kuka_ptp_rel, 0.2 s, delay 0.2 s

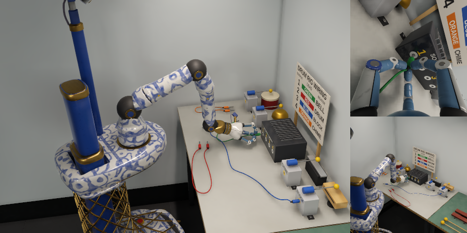R joints 20 60 5 114 10 -63 54, 638 -193 43, 84 -38 -38, -19 -87 46, 9, tips 0 -13 132, 11 6 133, -11 5 132. Torso joints 537. Base. Camera -484 -1413 1188, 41 75 -53, 86 -51 -6

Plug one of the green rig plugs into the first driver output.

PTP_REL {A1 0.12, A2 0.41, A3 -0.08, A4 -1.78, A5 -0.10, A6 1.43, A7 -0.17}
GRIP(0.0)
SET_index({index_x 0.9, index_y 0.1, index_z 0.0})
SET_middle({middle_x -0.1, middle_y 1.1, middle_z 0.1})
